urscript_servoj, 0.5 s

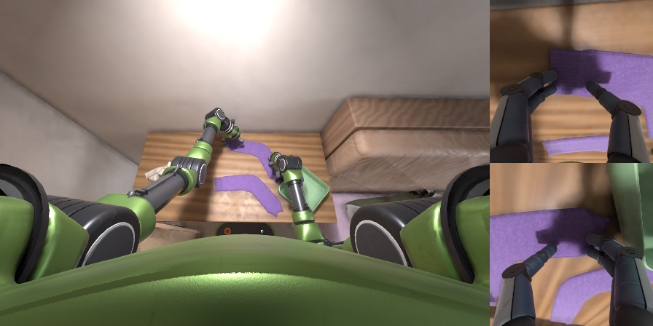R joints -6 -12 101 15 -51 156, 442 -159 811, 0 0 -100, -91 -42 0, 44, tips 0 -31 146, 12 30 147, -12 30 147. L joints -9 30 46 41 -80 81, 610 69 810, 0 0 -100, -16 -99 0, 44, tips 0 31 146, 12 -30 147, -12 -30 147. Torso joints 714. Base. Head 0 66. Camera 94 0 1696, 40 0 -91, 0 -100 0
servoj([-0.1091, -0.2178, 1.7660, 0.2657, -0.8939, 2.7211]) # right
rq_move(165) # right
set_thumb([0.000, -0.031, 0.146]) # right
set_index([0.012, 0.030, 0.147]) # right
set_middle([-0.012, 0.030, 0.147]) # right
servoj([-0.1500, 0.5269, 0.8087, 0.7132, -1.3976, 1.4130]) # left
rq_move(167) # left
set_thumb([0.000, 0.031, 0.146]) # left
set_index([0.012, -0.030, 0.147]) # left
set_middle([-0.012, -0.030, 0.147]) # left
set_torso([0.714])
set_base([0.000, 0.000, 0.0000])
set_head([-0.0004, 1.1517])

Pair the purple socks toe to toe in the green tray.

servoj([-0.1097, -0.2168, 1.7485, 0.2689, -0.8758, 2.7159]) # right
set_index([0.012, 0.031, 0.147]) # right
set_middle([-0.012, 0.031, 0.147]) # right
servoj([-0.1499, 0.5380, 0.7728, 0.7163, -1.3762, 1.3939]) # left
set_head([0.0013, 1.1509])
